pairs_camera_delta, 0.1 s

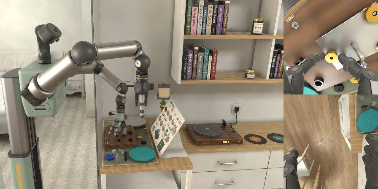R -2 70 1371, -2 95 32, -3 -32 95, 126, tips 0 -75 145, 23 74 147, 0 74 147, -23 74 147. L -156 262 1973, -4 96 28, 50 -22 84, 25, tips 0 24 145, 23 -101 131, 0 -19 147, -23 -100 131. Base. Camera 954, 2 -95 -32

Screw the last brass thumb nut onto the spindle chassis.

R: position x=+0 y=+0 z=+0 | L: position x=+0 y=+0 z=-1 rotation rx=+0.3 ry=-14.7 rz=-4.9 grip=-10 thumb thumb_x=+0 thumb_y=-5 thumb_z=-1 index index_x=+0 index_y=+1 index_z=+1 middle middle_x=+0 middle_y=+9 middle_z=-3 ring ring_x=+0 ring_y=+1 ring_z=+1 | base forward=+0 left=+0 turn_left=+0.0
